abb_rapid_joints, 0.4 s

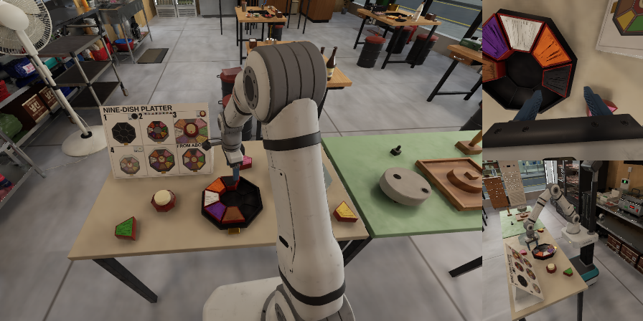R joints -11 28 109 0 43 -91, 554 95 887, 0 0 -100, 98 20 0, 74. Torso joints 452. Base. Camera 4 139 1486, 70 -10 -70, -14 -99 0
MoveAbsJ [-10.8,28.3,108.8,0.3,42.6,-90.9], vmax, fine, tool0;
g_MoveTo 73.7;
Set_torso [451.8];
Set_base [0.0,0.0,0.0];

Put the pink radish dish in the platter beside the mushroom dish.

MoveAbsJ [-8.8,30.6,104.3,-0.3,45.1,-109.0], vmax, fine, tool0;
g_MoveTo 74.2;
